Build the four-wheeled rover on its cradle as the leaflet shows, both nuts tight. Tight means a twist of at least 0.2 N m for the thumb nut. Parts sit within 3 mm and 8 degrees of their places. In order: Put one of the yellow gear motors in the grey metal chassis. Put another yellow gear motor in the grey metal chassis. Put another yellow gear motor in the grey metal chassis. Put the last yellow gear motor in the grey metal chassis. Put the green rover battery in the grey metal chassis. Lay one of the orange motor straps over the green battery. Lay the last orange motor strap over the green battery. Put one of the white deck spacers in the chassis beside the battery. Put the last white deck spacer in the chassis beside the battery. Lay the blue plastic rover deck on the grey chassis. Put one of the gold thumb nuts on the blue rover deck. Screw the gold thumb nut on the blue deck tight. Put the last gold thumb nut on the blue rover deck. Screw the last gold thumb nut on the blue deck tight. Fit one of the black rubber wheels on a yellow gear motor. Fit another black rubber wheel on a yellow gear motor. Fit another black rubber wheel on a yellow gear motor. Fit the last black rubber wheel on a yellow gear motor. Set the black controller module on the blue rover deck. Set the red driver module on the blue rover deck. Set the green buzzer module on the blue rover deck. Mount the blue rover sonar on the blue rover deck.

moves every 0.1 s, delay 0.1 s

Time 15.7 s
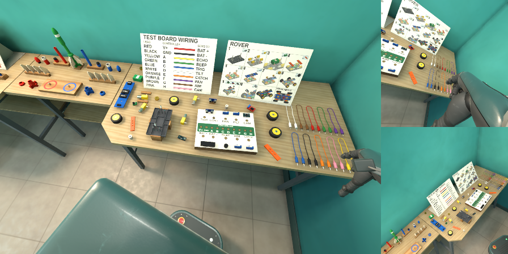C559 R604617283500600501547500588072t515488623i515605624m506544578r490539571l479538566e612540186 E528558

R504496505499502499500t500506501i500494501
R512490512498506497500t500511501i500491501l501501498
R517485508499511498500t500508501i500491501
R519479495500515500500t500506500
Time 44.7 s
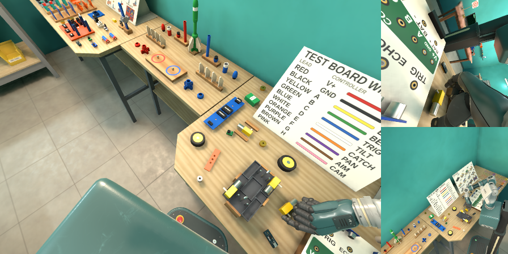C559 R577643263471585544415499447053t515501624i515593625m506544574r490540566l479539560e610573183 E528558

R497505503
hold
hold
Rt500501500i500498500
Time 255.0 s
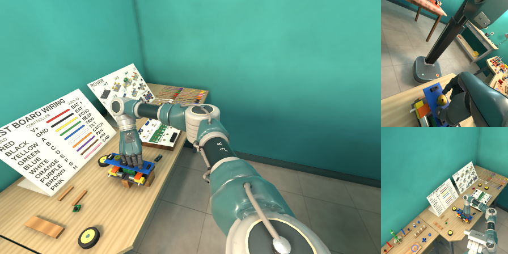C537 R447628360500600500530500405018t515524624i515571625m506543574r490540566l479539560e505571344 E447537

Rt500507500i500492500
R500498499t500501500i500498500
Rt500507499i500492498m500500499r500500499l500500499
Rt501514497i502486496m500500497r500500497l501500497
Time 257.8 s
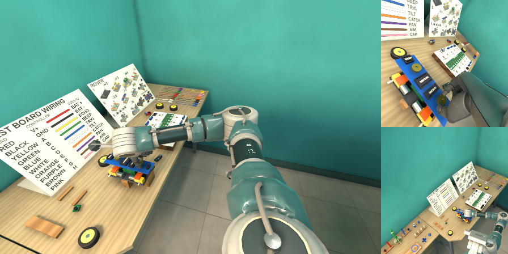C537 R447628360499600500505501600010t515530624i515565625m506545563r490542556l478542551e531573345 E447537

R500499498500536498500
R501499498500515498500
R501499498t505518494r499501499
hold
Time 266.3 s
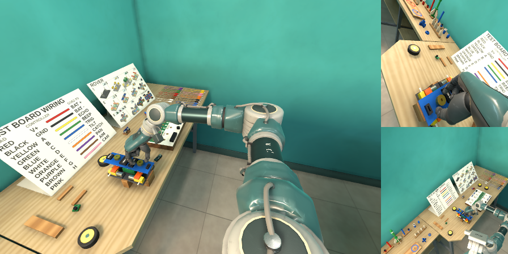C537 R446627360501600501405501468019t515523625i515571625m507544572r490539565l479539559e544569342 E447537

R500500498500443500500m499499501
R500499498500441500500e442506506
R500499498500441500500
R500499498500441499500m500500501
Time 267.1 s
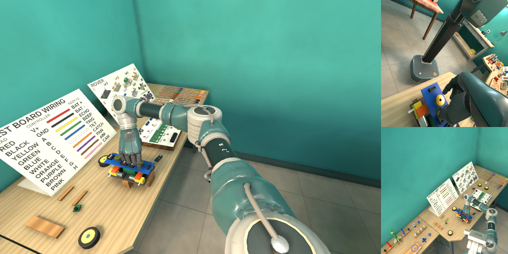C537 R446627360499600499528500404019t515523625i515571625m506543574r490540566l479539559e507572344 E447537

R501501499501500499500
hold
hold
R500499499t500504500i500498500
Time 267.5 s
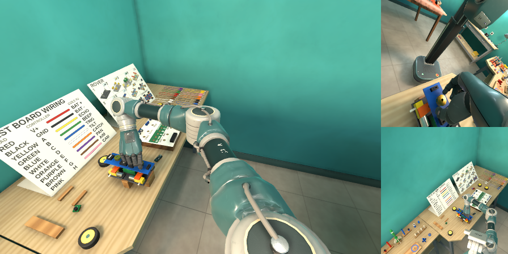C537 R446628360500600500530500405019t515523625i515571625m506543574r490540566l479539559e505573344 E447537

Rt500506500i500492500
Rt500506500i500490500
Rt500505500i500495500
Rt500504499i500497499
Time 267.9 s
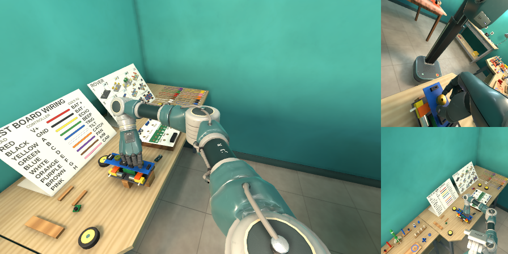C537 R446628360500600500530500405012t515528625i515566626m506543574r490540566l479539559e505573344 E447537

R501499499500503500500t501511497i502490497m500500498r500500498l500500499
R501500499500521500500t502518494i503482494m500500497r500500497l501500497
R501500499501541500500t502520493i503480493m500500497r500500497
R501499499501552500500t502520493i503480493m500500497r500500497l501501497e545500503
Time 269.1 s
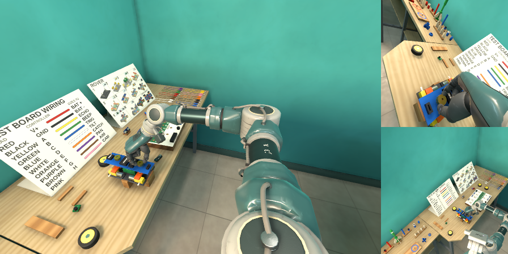C537 R446628360501600500403500477009t514530624i516564625m506544566r490541558l479541552e545570342 E447537

R501500498501538500500
R501500498501537500500m500501499r500502499
R500500498501538500500
R500500498501541500500
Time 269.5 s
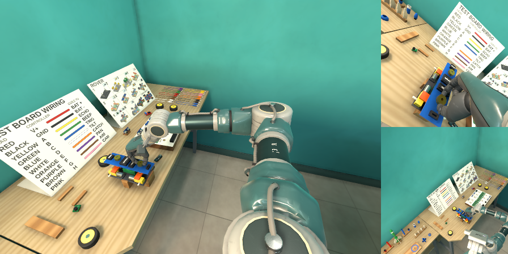C537 R446628360501600500406501533009t514530624i516564625m506544564r490542556l478541551e550567340 E447537

R500500498501544500500
R500500498501548499500
R500500498501552499500
R500500498501553499500
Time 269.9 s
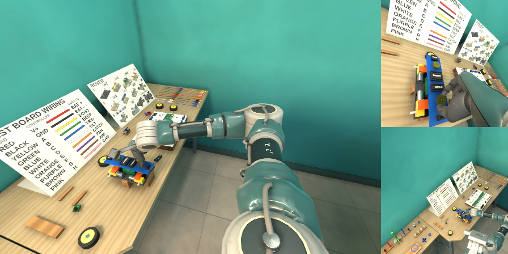C537 R446628360500600499444500583010t515530624i516564625m506545563r490543556l478541551e544570342 E447537

R500500498501554499500
R499499498501554499500e449512504
R499499498501550499500
R500499498501531498500
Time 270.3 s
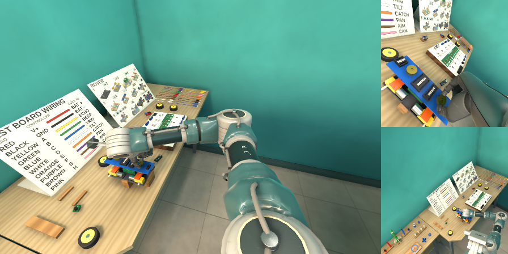C537 R447628360499600499519501598010t514530624i516564625m506545563r490543556l478541551e525576345 E447537

R500499499501512498500
R500499499
Rt505520493l500501500
R500499499500500500500t504516495i502485495
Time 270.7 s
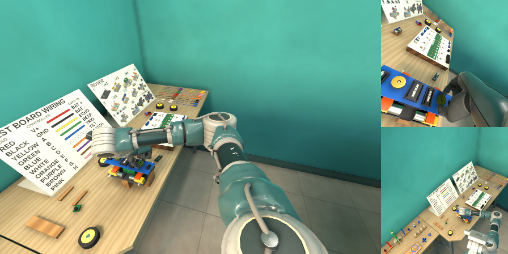C537 R447628360500600500546499589010t514530624i516564625m506545563r490543556l478541551e518578345 E447537

Rt501505499i500495499l500499500
R500499498500496500500t499500500i500501500l500499500
R500497498500476500500t499499500i500501500
R500495499500454500500t500498500i501501500e541484501
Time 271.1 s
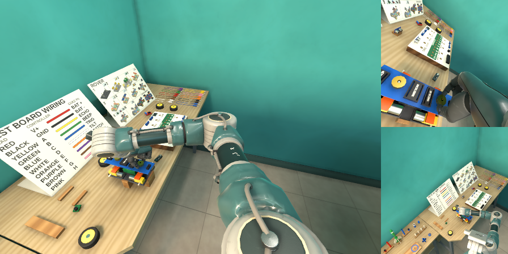C537 R447628360500600500544500590011t514529625i515565626m506545563r490543556l478541551e518578345 E447537

R501496499499443500500t500497500i500501500
R501498499499442500500t500495500i500504500m500500502r500499501l501500501
R500499499499443501500t501496500m500499505r500499502l501498503
R500499498500445501500i500502500m500500506r500498506l501499505
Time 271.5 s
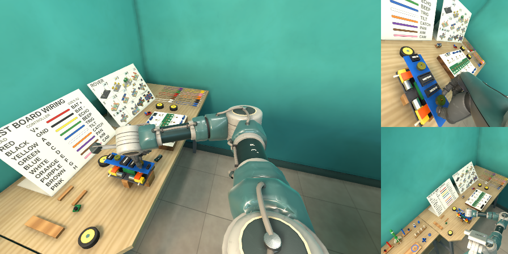C537 R446627360501600500471501596016t514525625i516568626m506545564r490543556l478541551e536572344 E447537

R500499499500451501500m500500506r500499504l500499503
R500499499499457501500i499500500m500500505r500497504l500500502
R500499499499460501500m500499504r500498503l500500502
R500499500499461501500m500499503r500499503
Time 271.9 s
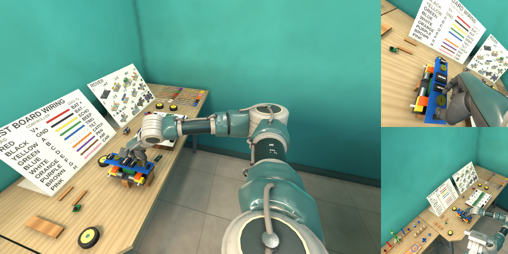C537 R446627360502600500414501552019t515523625i516570626m506544571r490540561l478539555e549569341 E447537

R500499500499462501500m500500502
R500499499499462501500r500501502l501500502e492501503
R500499498500459501500
R499499499500456501500
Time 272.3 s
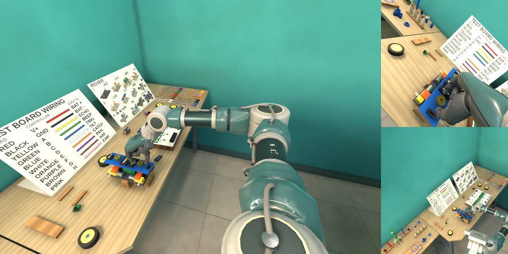C537 R446627360501600500400501497019t515523625i515571626m506543574r490539564l478540558e548568341 E447537

R499499498500454500500r500500501l500500501
R500499498500449500500e458509509
R500499498500443500500
R500499498499441500500
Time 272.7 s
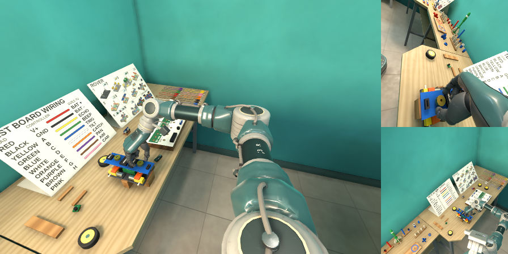C537 R446627360500600501424501435019t515523625i515571626m506544574r490540566l479539559e535572344 E447537

R500499498499441499500e439503502
R500499498500441499500
R500499499501446499500
R501502499501467499500
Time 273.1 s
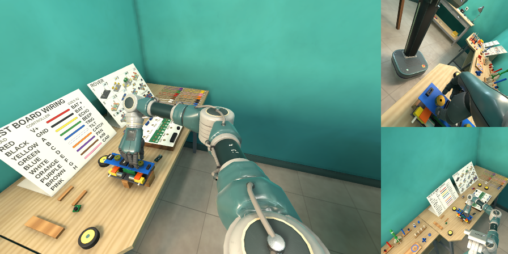C537 R446627360499600500501500400019t515523625i515571626m506544574r490540566l478539559e512574345 E447537

R501504499501488499500
hold
R501501499
Re498496500
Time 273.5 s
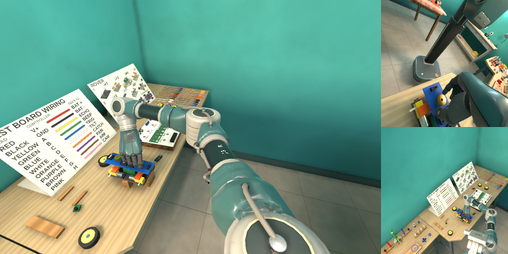C537 R446628360499600500530500405019t515523625i515571626m506544574r490540566l478539559e505574344 E447537

hold
hold
hold
Rt500504500i500495500
Rt500506500i500494500
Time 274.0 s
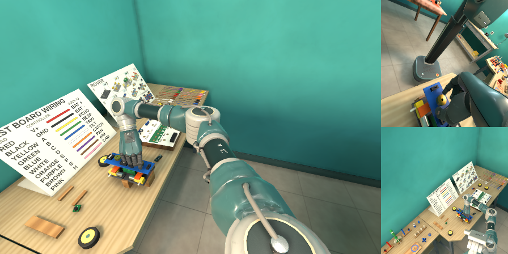C537 R446628360500600500530500405019t515523625i515571626m506544574r490540566l478539559e505573344 E447537

Ri500493500
Rt500505500i501493500
R501499499t500501499i500496499
R501499499500504500500t500509498i501490497m500500499r500501499l500500499
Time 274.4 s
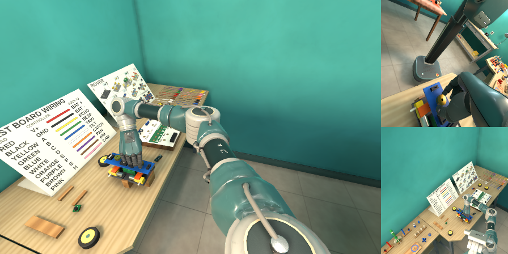C537 R446628360500600500530500405012t515528625i515566626m506544574r490540566l478539559e505573344 E447537

R501500499500522500500t501516495i502483494m500500497r500500497l500500497
R500500499501541500500t502521493i503480492l501500497
R501499499501551500500m500500497r500500497
R501499499500553500500t503520494i503480493m500500497r500500497l501501498e550499500
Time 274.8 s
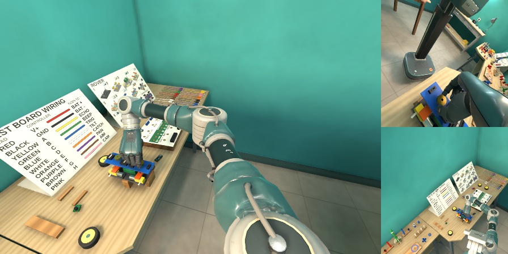C537 R447628360500600501499501400010t514529624i515564625m507544572r490540564l479540557e512574345 E447537

R501499499500553501500t504520494m500500497r500500497l501501498
R501499499500553501500m500500497r500500497l500500498
R501499499501554501500m500500497r500500497l500500498
R501500498501553500500
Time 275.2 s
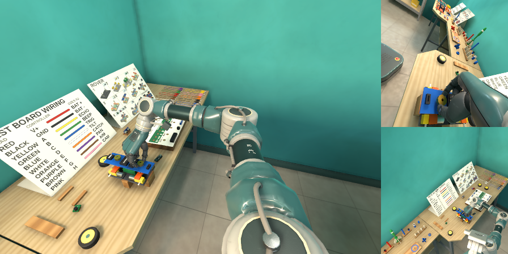C537 R446628360501600500429501429010t513529624i515564625m507544568r490540560l479540554e533573344 E447537

R501500498500548501500m500500497r500501498l500501498
R501500498500543501500e525490493
R500500498501539500500t505520494m500500497r500501498
R500500498501538500500
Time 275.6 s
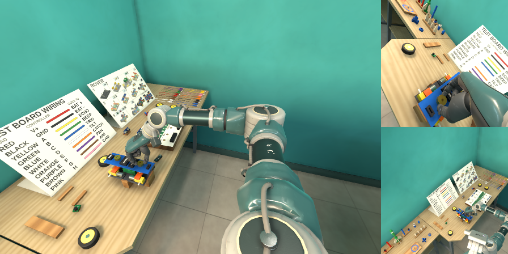C537 R446628360501600500400501493009t514529624i515564625m507544565r490541558l479541552e547569341 E447537

R501500498501537500500
R501500497501538500500m500501499r499502499l500501499
R500500497501541500500
R500500498501544500500
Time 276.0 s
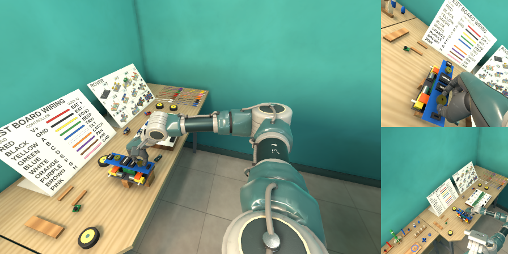C537 R447628360500600500411500546009t515530624i515564625m507544563r490542556l478541551e550568340 E447537

R500500498501548499500
R499500497501552499500
R499500498501553499500e456512509
R500500498501553499500
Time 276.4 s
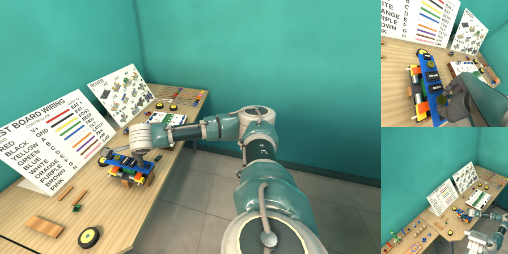C537 R446628360500600499462500592010t515530624i515564625m507545562r490543556l478542551e539572343 E447537

R500499498501554499500
R499499498501550499500e454511501
R499499498501532499500
hold
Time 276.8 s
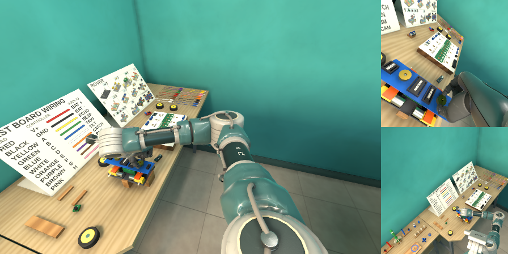C537 R447628360499600500536501593010t515529624i515564625m507545562r490543556l478542551e521577345 E447537

hold
R500499499500500499500
Rt504514496i502486496
Rt502508498i501492498
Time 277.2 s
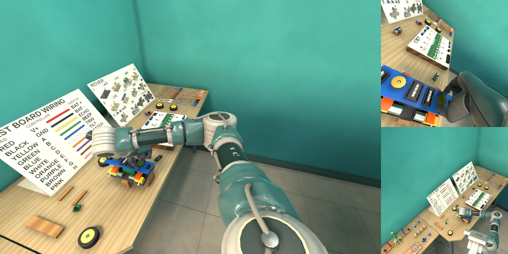C537 R447628360500600500546500589010t515529624i515564625m507545562r490543556l478542551e517578345 E447537

R500499498t501503499i501497499
R500499498500496500500t500499500i500500499
R500497499500476500500i500501500
R500494499500454500500t500498500i500501500
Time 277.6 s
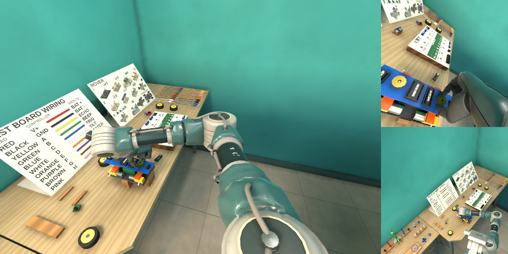C537 R447628360500600500544500590012t515528624i515566625m507545562r490543556l478542551e518578345 E447537

R501495499500443501500t500498500i500501500
R502498499499441501500t500496500i500504500m500499502r500499501l500499501
R501499499499443500500m500499506r500497503e549484491
R500499498500446501500r500498506l501498505
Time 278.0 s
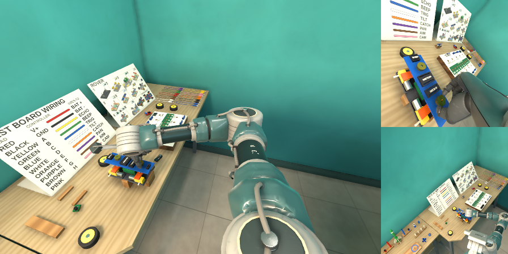C537 R447627360501600500470501596016t515526624i515568625m507545563r490542556l478542551e537573344 E447537

R500499499500451501500m499500506l501499503
R500499500500456501500m499500506r500500503l501499505
R500498500499460501500r500500502l500499504
R500499499499461501500r500500502l500499504
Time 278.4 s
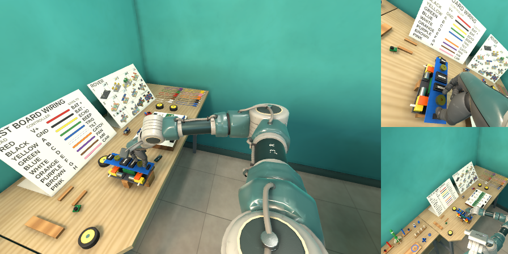C537 R446627360502600500414501551018t515523624i515570625m506544571r490540562l479540556e549569341 E447537

R500499499499462501500m500500502r500500502l500500502
R500499499500462501500r500500502
R500499499500460501500r500500502
R500499499500457500500
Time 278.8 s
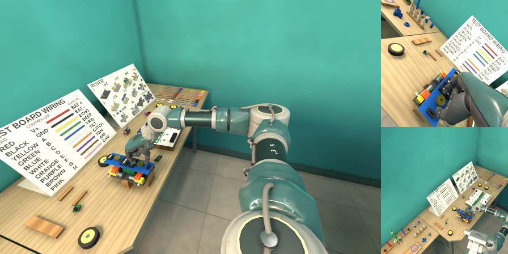C537 R446627360501600500400501497019t515523624i515571626m506543574r490540564l478539559e548569341 E447537

R499499498499453500500e466508509
R499499498499448500500
R499499498500443500500
R500499498500441500500e443506505
